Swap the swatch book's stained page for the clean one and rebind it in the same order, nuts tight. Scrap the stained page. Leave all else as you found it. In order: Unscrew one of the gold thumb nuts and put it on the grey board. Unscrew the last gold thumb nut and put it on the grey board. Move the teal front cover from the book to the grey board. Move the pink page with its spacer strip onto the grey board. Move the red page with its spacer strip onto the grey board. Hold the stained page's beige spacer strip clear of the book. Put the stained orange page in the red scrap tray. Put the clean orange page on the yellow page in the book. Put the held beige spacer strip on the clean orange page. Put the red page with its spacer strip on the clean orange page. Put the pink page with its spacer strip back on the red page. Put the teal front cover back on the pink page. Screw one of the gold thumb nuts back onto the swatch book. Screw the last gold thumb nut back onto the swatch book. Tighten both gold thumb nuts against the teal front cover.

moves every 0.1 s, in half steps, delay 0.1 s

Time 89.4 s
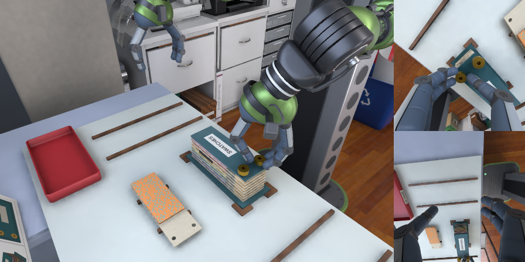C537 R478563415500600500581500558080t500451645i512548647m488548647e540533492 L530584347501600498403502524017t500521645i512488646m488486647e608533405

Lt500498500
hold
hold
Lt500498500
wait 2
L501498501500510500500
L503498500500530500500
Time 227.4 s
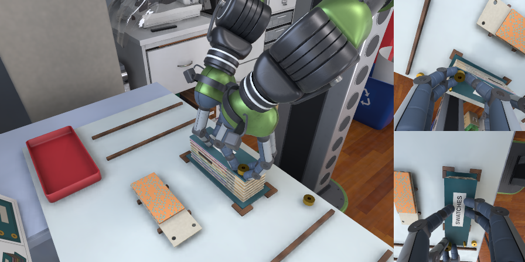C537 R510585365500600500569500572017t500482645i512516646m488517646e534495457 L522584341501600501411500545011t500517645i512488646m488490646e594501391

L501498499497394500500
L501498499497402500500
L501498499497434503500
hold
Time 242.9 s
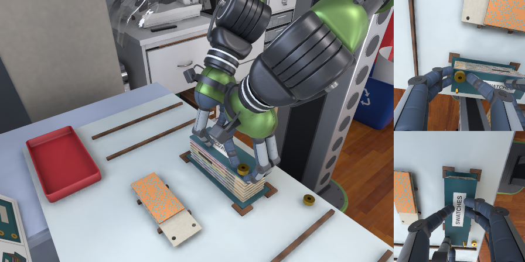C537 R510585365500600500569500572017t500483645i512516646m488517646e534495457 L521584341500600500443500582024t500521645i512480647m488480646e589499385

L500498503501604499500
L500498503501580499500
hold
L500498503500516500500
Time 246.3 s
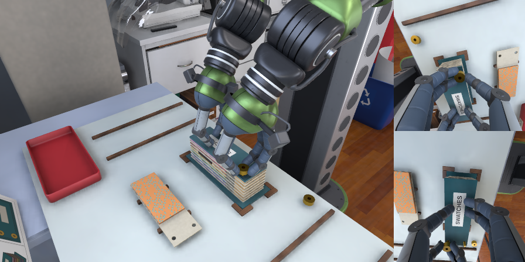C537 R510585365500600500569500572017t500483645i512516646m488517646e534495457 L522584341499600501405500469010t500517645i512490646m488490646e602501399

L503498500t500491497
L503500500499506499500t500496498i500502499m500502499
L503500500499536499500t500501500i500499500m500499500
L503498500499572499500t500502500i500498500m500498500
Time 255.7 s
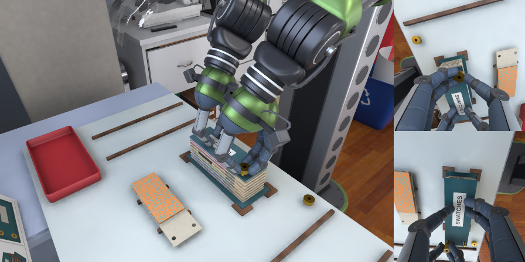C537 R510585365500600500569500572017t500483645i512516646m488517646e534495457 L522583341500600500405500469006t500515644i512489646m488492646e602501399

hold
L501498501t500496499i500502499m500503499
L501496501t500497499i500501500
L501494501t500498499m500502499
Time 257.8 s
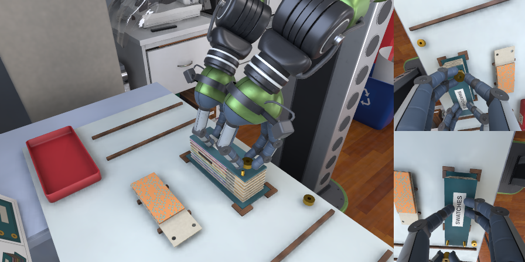C537 R510585365500600500569500572017t500483645i512516646m488517646e534495457 L523579340500600500403500474008t500516645i512489646m488492646e603501400

L527498491500528500500
L530498488500532500500
L533498488500536500500
L537498487500540500500
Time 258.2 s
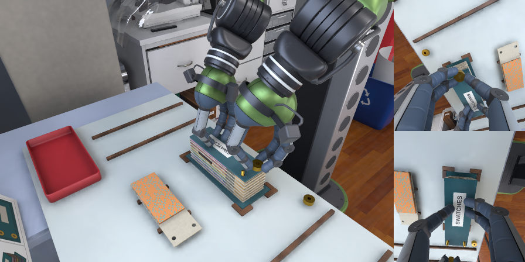C537 R510585365500600500569500572017t500483645i512516646m488517646e534495457 L527579338500600500400500490008t500516645i512489646m488492646e603501400

L538498485500542500500
L540498484500544500500
L538498485500544500500
L538504485500544500500
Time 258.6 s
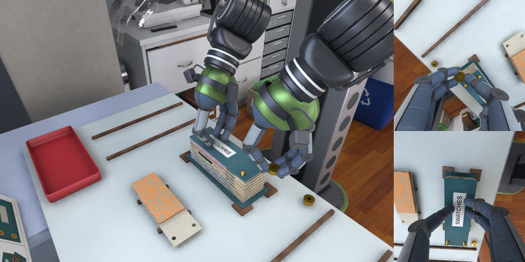C537 R510585365500600500569500572017t500483645i512516646m488517646e534495457 L534579336500600500401500516008t500516645i512489646m488492646e602501399

L538510485500544500500
L534518486500544500500
L530524488500544500500
L523532492500544500500
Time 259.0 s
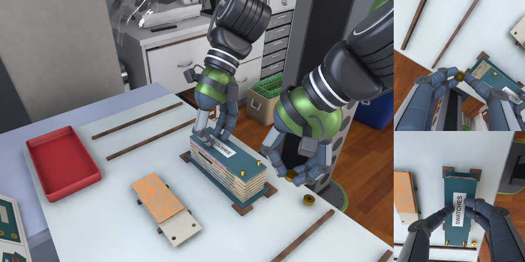C537 R510585365500600500569500572017t500483645i512516646m488517646e534495457 L541580333499600500409499542008t500516645i512489646m488492646e601501396

L516536493500544500500
L510540499500544500500
L504540499500544500500
L503540503500540500500t500497499i500501500m500501500
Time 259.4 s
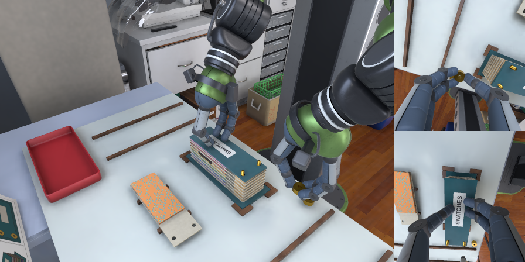C537 R510585365500600500569500572017t500483645i512516646m488517646e534495457 L544587331499600500424499565008t500516645i512489646m488492646e597501390

L501538501500536500500
L500534503
L500530503499510499500t500496498i500502499m500503499
L500524503i500503499
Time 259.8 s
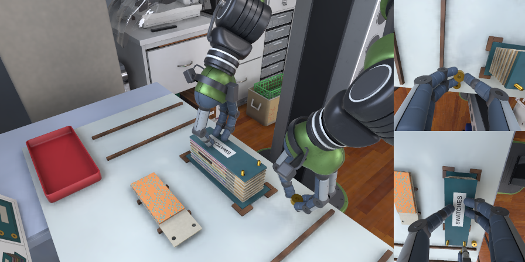C537 R510585365500600500569500572017t500483645i512516646m488517646e534495457 L544594331499600501440499580008t500515645i512489646m488491647e594500384

L500520503t500497499
L499516501500500500500m500504499
L499514501
hold
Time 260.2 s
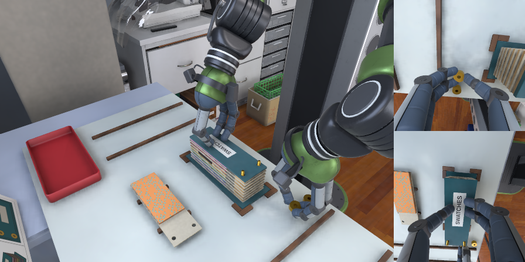C537 R510585365500600500569500572017t500483645i512516646m488517646e534495457 L544598331500600500441500581007t500515645i512489646m488492647e592499382

hold
Lt500496499
hold
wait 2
L501502501
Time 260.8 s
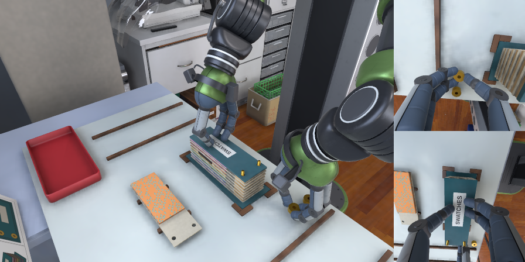C537 R510585365500600500569500572017t500483645i512516646m488517646e534495457 L544600331500600500441500581007t500515645i512489646m488492647e592499381

L503506503
L501508501
L500508503
hold
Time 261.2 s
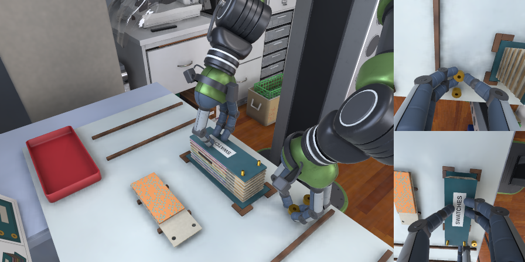C537 R510585365500600500569500572017t500483645i512516646m488517646e534495457 L544601331500600500441500581007t500515645i512489646m488492647e592499380

hold
hold
Lt500498499i500501499m500502499
Lt500501500i500501500m500501500
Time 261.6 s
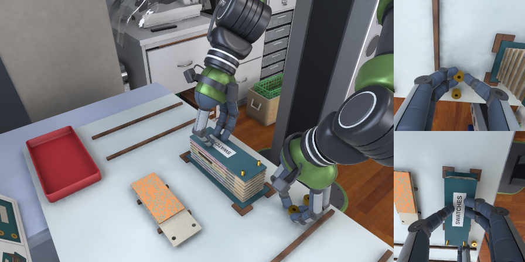C537 R510585365500600500569500572017t500483645i512516646m488517646e534495457 L544601331500600500441500581007t500515645i512489646m488492647e591498380

Lt500502500i500498500m500498500
Lt500503500i500497500m500497500
Lt500503500i500495500m500495500
Lt500507500i500491500m500487500
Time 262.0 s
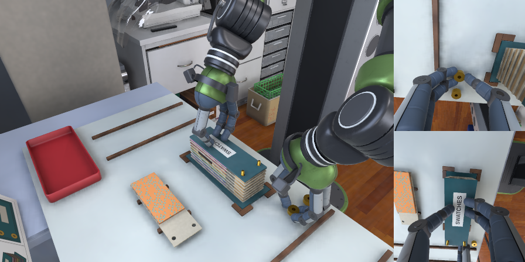C537 R510585365500600500569500572017t500483645i512516646m488517646e534495457 L544601331500600500441500581012t500518645i512487646m488491647e591498380

Lt500505500m500484499
Li500494500m500485499
Lm500494500
Lm500500501
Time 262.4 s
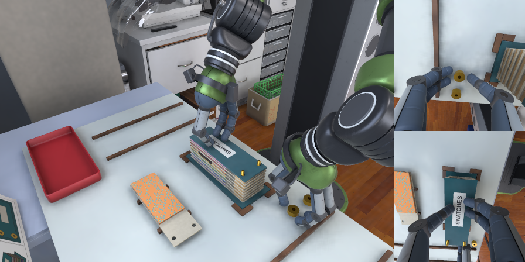C537 R510585365500600500569500572017t500483645i512516646m488517646e534495457 L544601331500600500441499581029t500523645i512479646m488475646e591498380

Lm500503500
Lm500503500
hold
hold
R500500503 L501490501
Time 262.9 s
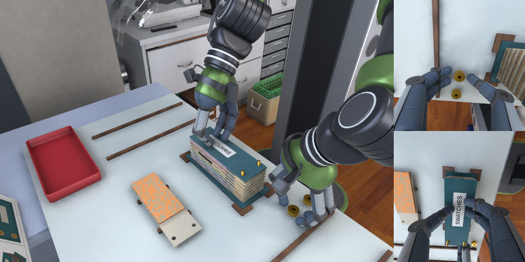C537 R510585365500600500569500572017t500483645i512516646m488517646e534495457 L544601331500600500441500581028t500523645i512478646m488478646e591498380

R501498501 L501480501
R503494500 L501468501
R504488499 L500458503
R507486496500504500500 L500448503
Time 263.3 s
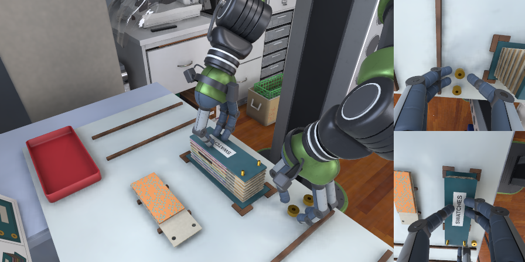C537 R510585365500600500569500572018t500482645i512517646m488517646e534495457 L544598331500600500441500581028t500523645i512478646m488478646e592499382

R509488492500506500500t500499500i500501500m500501500 L499442499
R510492487500510500500 L497442494
R512494486499512501500 L492442489
R512494486500514500500 L489444483
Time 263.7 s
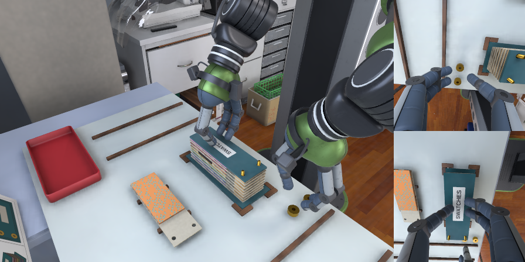C537 R512583363500600500572500569019t500481645i512518646m488518646e534495455 L544588330500600500441500581028t500523645i512478646m488478646e595500386

R512496486500516500500 L485446479
R512496486500514500500 L485450479
R510496487500512500500 L486454480
R509496492500510500500 L489464486
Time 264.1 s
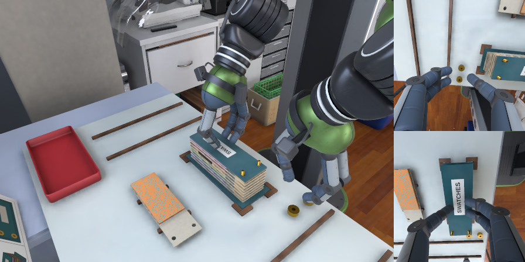C537 R514582360500600500578500563020t500481645i512518646m488518646e535493451 L541579326500600500441499581028t500523645i512478646m488478646e594500385

R506496494499508499500 L493472490
R504498499 L496484496
R503500503500502500500
hold
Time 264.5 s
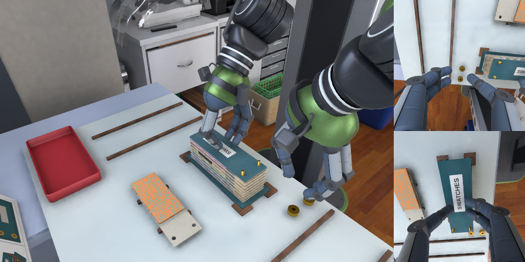C537 R515582359500600500581500559020t500481645i512518646m488518646e535492449 L540574324500600500441499581028t500523645i512478646m488478646e593499383

R500498503
hold
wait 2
R501500501t500491500i500509500m500509500 L496504501500496500500
Rt500482500i500518500m500518500 L490510498500490500500
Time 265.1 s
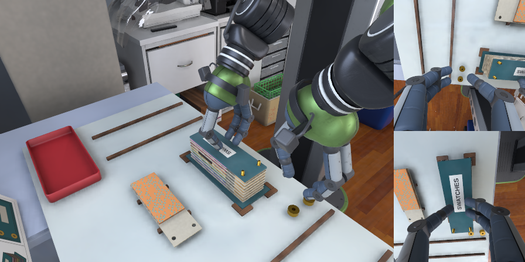C537 R515582359500600500581500559020t500481645i512518646m488518646e535492448 L540574324500600500441499581028t500523645i512478646m488478646e593499383

Rt500476500i500524500m500524500 L483516497500482500500
R501502501t500481500i500520500m500520500 L480518494500478500500
L480518494499478501500
Rt500495500 L485516495499482501500
